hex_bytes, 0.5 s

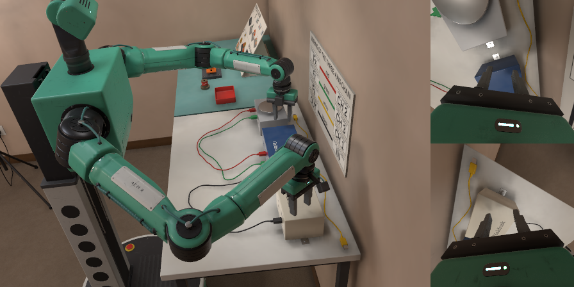R 153 851 827, 0 100 0, -78 0 -62, 50. L 170 858 1325, 0 100 -1, 90 0 -43, 45. Base. Camera 983, -7 58 81, 99 12 0

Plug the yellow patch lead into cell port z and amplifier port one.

9BD729809801809BDD8C4D147C17FB80180B39E97E800800800
